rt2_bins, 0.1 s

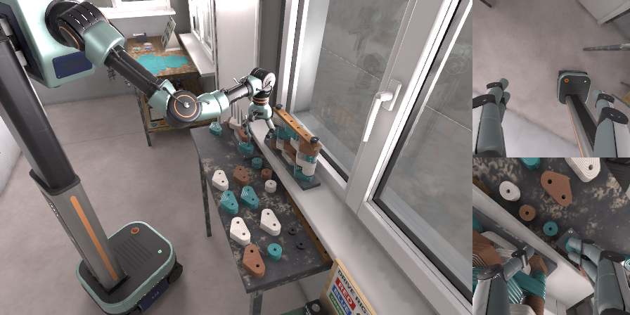R 483 -533 156, 0 0 -100, -20 98 0, 53, tips 0 -35 146, 12 34 146, -12 35 146. L 424 326 177, 0 0 -100, 0 -100 0, 126, tips 0 75 145, 12 -74 147, -12 -74 147. Base. Camera -296 -1039 782, 61 49 -62, 62 -78 0

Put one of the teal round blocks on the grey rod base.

0 129 127 112 128 128 128 147 128 128 128 128 128 128 128 128 128 128 128 128 128 128 128 0 128 128 128 128 128 128 128 128 128 128 128 128
